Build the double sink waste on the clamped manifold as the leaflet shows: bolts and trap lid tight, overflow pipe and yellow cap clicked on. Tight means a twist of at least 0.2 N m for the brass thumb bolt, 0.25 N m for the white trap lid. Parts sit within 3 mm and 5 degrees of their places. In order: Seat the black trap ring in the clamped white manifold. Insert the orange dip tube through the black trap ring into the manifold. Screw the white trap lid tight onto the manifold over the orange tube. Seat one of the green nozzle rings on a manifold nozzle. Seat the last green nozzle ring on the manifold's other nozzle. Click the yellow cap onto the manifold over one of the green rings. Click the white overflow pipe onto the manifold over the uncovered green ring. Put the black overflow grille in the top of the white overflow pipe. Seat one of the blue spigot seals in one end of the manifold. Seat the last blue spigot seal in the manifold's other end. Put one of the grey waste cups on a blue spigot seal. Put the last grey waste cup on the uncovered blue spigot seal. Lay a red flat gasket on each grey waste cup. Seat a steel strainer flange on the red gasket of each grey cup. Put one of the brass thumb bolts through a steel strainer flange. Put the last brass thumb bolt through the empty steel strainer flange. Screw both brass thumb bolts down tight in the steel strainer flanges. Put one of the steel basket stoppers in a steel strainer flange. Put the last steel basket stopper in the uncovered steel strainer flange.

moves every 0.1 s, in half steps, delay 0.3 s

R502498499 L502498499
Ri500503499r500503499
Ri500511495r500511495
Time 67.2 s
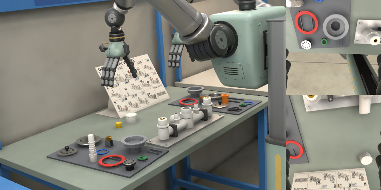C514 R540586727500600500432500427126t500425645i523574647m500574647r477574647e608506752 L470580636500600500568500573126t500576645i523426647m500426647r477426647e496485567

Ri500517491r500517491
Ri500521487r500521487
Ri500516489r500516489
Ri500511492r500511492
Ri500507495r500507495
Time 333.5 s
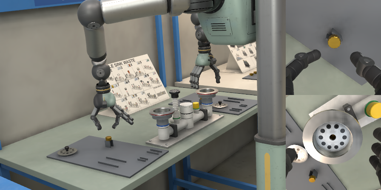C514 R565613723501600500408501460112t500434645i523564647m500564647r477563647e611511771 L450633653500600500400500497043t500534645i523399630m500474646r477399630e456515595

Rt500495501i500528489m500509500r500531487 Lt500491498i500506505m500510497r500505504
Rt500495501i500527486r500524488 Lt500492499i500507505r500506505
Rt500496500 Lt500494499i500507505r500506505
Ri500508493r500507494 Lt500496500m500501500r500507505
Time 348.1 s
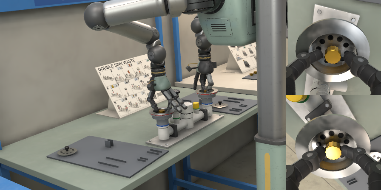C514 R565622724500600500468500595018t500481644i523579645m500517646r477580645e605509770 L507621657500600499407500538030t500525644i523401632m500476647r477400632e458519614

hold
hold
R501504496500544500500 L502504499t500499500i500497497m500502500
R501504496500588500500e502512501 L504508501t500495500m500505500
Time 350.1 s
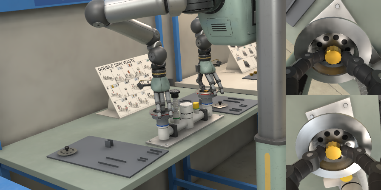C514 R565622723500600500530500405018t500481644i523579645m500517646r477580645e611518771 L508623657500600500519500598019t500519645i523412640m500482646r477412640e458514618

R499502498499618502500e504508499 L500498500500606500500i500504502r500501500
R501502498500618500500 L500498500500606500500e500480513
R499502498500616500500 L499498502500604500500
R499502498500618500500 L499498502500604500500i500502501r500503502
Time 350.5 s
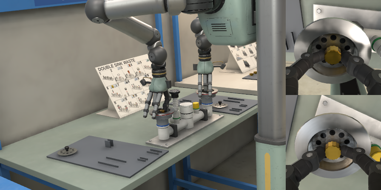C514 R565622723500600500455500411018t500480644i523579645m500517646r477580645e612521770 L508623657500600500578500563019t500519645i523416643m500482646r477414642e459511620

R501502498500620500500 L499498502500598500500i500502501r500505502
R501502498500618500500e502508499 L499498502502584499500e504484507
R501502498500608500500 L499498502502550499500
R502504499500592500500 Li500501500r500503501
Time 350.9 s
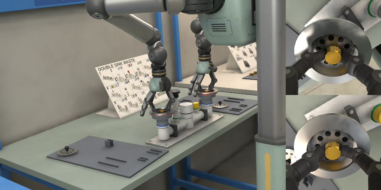C514 R565622723500600500403500477018t500480644i523579645m500516646r477580645e613523770 L508623657499600499599500490019t500519645i523419644m500482646r477416642e460507623

R503504497500558500500 L501498502500502500500
Li500502500
R503502497500504500500
hold
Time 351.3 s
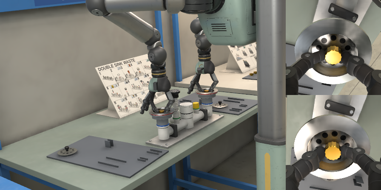C514 R565622723500600500414500550018t500480644i523579645m500517646r477580645e614524770 L508623657500600500591500459019t500519645i523421645m500482646r477421644e460506623

hold
R501500496t500511496i500499500m500484494 L501496502t500488495m500518493
R501498496500492500500t500504499m500494498 L499494502500492500500t500496499m500506498
R501496496500456500500t500499500i500501500m500499500e493490502 L500492500500458500500t500501500m500499500
R501496498500418500500i500501500m500500499 L502492501502422501500
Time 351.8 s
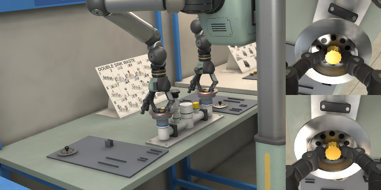C514 R565622723500600500414500552018t500480644i523579645m500517646r477580645e614524770 L508623657500600500591500459019t500519645i523423645m500482646r477422645e460506624

R502496499500396500500t500499500m500500499 L502494499502404501500m500499500
R503496497500388500500t500499500m500501500 L502498499500398500500t500500499m500499500
R501498498500386500500t500497500m500502500e492490500 L503498497500396500500t500503500i500498499m500497500r500498499e498512491
R501498498500384500500m500502500 L501498496500394500500t500504500m500496500
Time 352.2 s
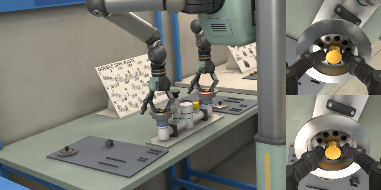C514 R565622723500600500401500512022t500478645i523580645m500519646r477580645e613523770 L508622658500600500600500498023t500521645i523423645m500481647r477422645e459508621

R501498498500384500500 L502500499500394500500
R501498498500386500500i500510494m500502500r500510494e490488499 L502500499500398500500i500490495r500489495
R500498500500384500500i500513492m500502501r500516490 L501500496500396500500i500487493r500486492
R501498498500388500500i500514492r500517489 L501500498500396500500i500484491r500486492
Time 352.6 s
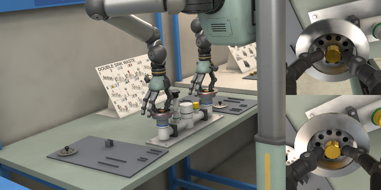C514 R565622723500600500427500432027t500476645i523580645m500521646r477580645e613521770 L508621657500600500572500570028t500523645i523421644m500478647r477421644e459511619

R502498499502388501500i500513491r500513491e489490501 L501500498499396502500i500488493r500490493e500510494
R502498499502386501500i500510492m500501500r500508494 L501498498499396502500i500492494r500493495
R501498498500384500500i500507494 L501498498500394500500i500496497r500496496
R501498496500384500500r500502498e492490500 L502500499502394501500i500496496e498512491
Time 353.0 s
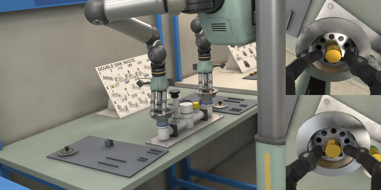C514 R565622723500600500504500400029t500475645i523593637m500522646r477596635e611519771 L508622657500600500501500600030t500525645i523406636m500476647r477406636e458514617

R501498496500386500500r500502498 L501500498500398500500i500497498r500496496
R502498499500384500500i500502499 L502500499500398500500i500496496r500498498
R502498501500388500500r500503497e492490498 L502500499500406500500
R500498500500386500500 L502500499500418500500i500497497
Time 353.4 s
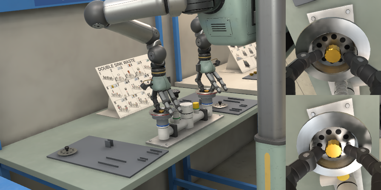C514 R565621723500600500580500440030t500475645i523601630m500523647r477601631e610516771 L508622658500600500429500570031t500525645i523402633m500476647r477404634e458517615

R501500498500384500500 L501500498499450502500r500496497
R501500498500388500500e488488499
R501498498500388500500i500502498 L502498499
R501500498500386500500t500499500 Lr500496496
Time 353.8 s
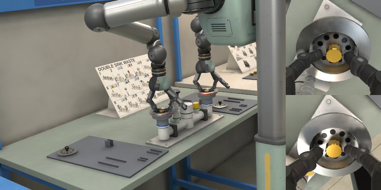C514 R565621723500600500597500523030t500475645i523601630m500523647r477600631e609515771 L508622658500600500401500513030t500525645i523398630m500477646r477405636e458520614

R503500497500384500500e490488499 Lr500496496
R502498499499386502500
R501498498499396502500
R501500498500408500500
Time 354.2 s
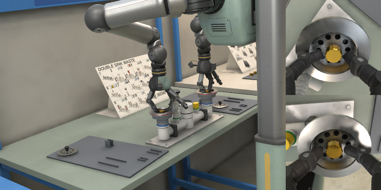C514 R565622723501600500546500589030t500475645i523601631m500523646r477600631e606512771 L508622658499600500401500510030t500525645i523398629m500477646r477401633e458520614

R501498498500444500500
R501498498
hold
hold
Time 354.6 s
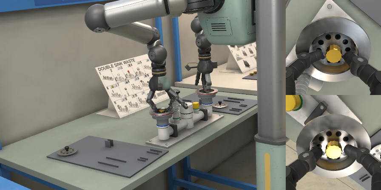C514 R565622723500600500475500597030t500475645i523601631m500523646r477600631e606510770 L508622658499600500401499510030t500525645i523398629m500477646r477402633e458520614

R502502499t500503500i500502498m500497500r500502498 L501504496t500496500m500503500
R504506501t500506500m500496500 L501506496t500495500m500505500
Rt500507500m500496500 Lt500495500
Rt500504500i500502498m500496500 Lt500495500m500504500
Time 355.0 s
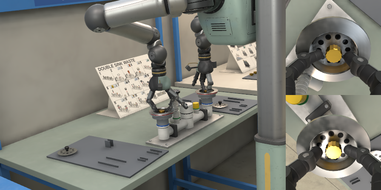C514 R565622723500600500472500596028t500476645i523601631m500521646r477600632e606511771 L508622657499600500401500510027t500523645i523398629m500479646r477402633e458520614

Rt500499500m500501500 Lt500497499m500504499
R502500499502506501500t500505498i500501499m500492497r500502498e494496500 L501500498500506500500t500492497i500504503m500513496r500498498
R502500499502544501500t500512496i500498501m500483494r500499501e496500499 L501500498500538500500t500486494i500506505m500521491r500501501e499492504
R502500499500584500500t500516494i500495504m500477491r500496503 L501498498500574500500t500485494i500506505m500523490r500504503
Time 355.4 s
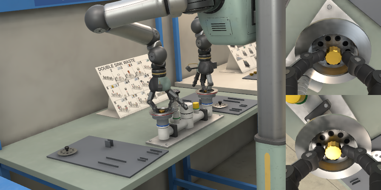C514 R565622724500600500472500596023t500479645i523600631m500519647r477599632e606511771 L508622657499600500401499510022t500521645i523398629m500481647r477402633e458520614

R502498499500606500500i500494505m500479491r500494505 L501498498500596500500t500484494i500506505m500524490r500505504
R502498499500612500500t500516494i500495503m500478491r500493505 L501498498500604500500i500507505m500523490r500506504e498484506
R502498499500614500500i500497502m500479491r500493505e506510500 L501496498500604500500i500507504r500506504
R502498501500616500500i500498502 L501496498500606500500i500507504
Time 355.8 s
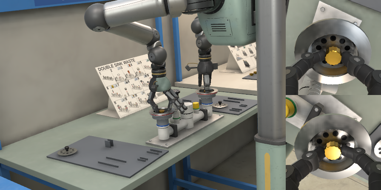C514 R565623724500600500535500594019t500480645i523593637m500516646r477595636e607512771 L508623657500600500422500563019t500519644i523405635m500483646r477406637e458519615

R500498500500616500500i500494503r500495503 L502496499500606500500i500507504r500505503
R500498500502614501500i500496502e502508499 L502496499500602500500i500506504r500505503e497482510
R500498500502616501500i500499500r500497502 L502498499500604500500i500506503
R501500498500614500500r500497502 L502498499500606500500i500506503r500504502
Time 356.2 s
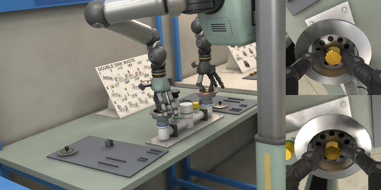C514 R565623724500600500590500544019t500480645i523590640m500516646r477589640e609515771 L508623657500600500481500598019t500519645i523413640m500483646r477412640e458515617

R502500501499616502500e509508498 L501496498500606500500i500506503
R502498501501614502500r500499500 L501498498500604500500
R500500500502612501500 L501498496500604500500r500503501e502482509
R500500500500614500500r500499500 L501498496500604500500
